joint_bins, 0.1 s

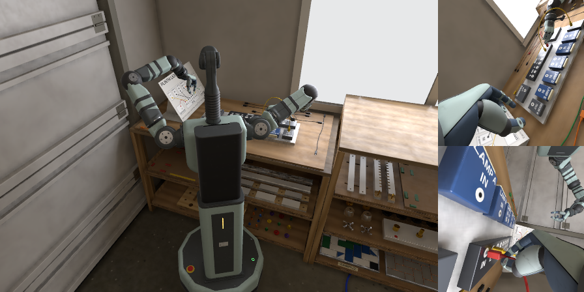R joints 155 60 -24 94 -38 -46 -138, 480 -395 102, 71 19 -68, -13 98 13, 0, tips 12 33 103, 14 45 104, 5 37 61, -8 34 54. L joints 147 31 64 100 49 -30 -50, 481 65 308, 0 0 -100, -71 70 0, 13, tips 13 -21 104, 13 -57 105, 5 -37 62, -9 -34 55. Torso joints 645. Base. Camera -1030 117 996, 81 -10 -58, -15 -99 -3

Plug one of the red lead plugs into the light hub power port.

127 128 128 128 128 129 127 0 128 127 129 127 129 129 128 128 128 128 128 128 128 128 128 128 128 128 128 42 128 128 128 128 128 128 128 128 128 128 128 128 128 128 128 128
